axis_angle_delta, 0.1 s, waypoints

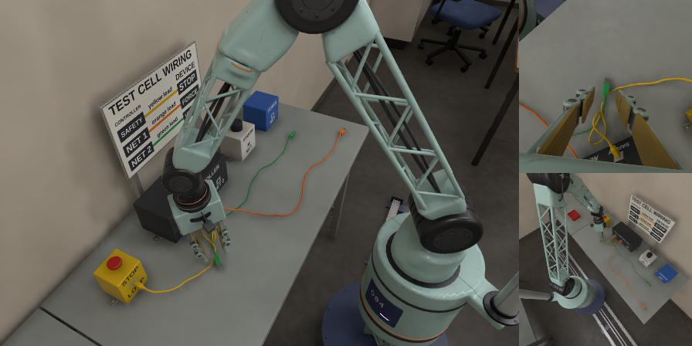R 510 -343 67, -10 1 -99, 98 -17 -11, 50. Base. Camera 704 252 977, -37 -61 -70, -85 53 -2

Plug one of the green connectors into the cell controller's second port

position: -0.2 0.0 -2.6; rotation: 0.01 0.15 -0.99 0.3; gripper: 3.0
base: 0.0 0.0 0.0
